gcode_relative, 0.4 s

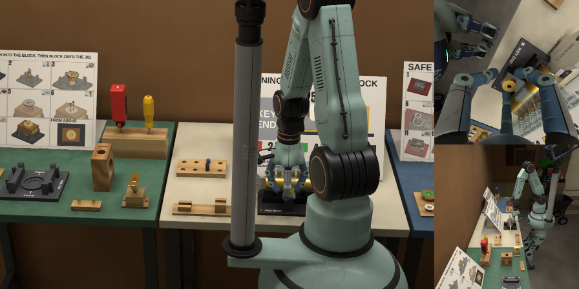R 261 103 79, -9 0 -100, 100 1 -9, 39, tips 0 -25 147, 21 12 147, -29 17 148. Base. Camera -1268 192 1163, 85 5 -53, 7 -100 1

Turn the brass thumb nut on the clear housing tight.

G91 G1 X-8.0 Y4.0 Z0.7 A0.0 B0.0 C0.0 S27.1
M100 (middle) 6.4 -3.1 -2.0
